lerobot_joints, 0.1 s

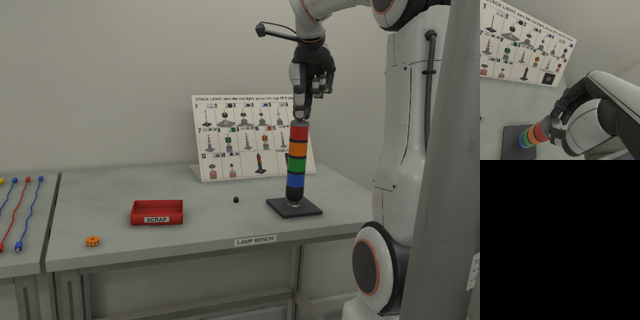R joints 26 3 91 -36 62 14, 583 -294 275, -2 -1 -100, 64 -76 -1, 17, tips 22 47 176, 34 86 178, 9 85 177, -14 58 83, -30 58 75. Torso joints 389. Camera -215 487 461, 77 -57 -28, -58 -81 4
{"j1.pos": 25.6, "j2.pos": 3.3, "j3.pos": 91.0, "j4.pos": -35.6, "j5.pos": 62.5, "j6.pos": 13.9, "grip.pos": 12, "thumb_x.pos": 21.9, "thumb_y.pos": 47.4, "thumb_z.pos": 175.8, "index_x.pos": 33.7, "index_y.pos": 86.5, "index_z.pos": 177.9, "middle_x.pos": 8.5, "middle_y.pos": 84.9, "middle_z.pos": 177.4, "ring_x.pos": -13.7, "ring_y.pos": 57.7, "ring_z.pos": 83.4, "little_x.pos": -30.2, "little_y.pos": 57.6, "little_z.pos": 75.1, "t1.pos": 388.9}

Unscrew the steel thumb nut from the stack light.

{"j1.pos": 30.0, "j2.pos": 1.8, "j3.pos": 92.9, "j4.pos": -19.8, "j5.pos": 56.2, "j6.pos": -7.5, "grip.pos": 1, "thumb_x.pos": 22.0, "thumb_y.pos": 57.8, "thumb_z.pos": 172.9, "index_x.pos": 32.6, "index_y.pos": 80.8, "index_z.pos": 176.1, "middle_x.pos": 8.1, "middle_y.pos": 79.8, "middle_z.pos": 175.4, "ring_x.pos": -14.2, "ring_y.pos": 58.3, "ring_z.pos": 81.7, "little_x.pos": -30.2, "little_y.pos": 58.5, "little_z.pos": 72.6, "t1.pos": 388.9}
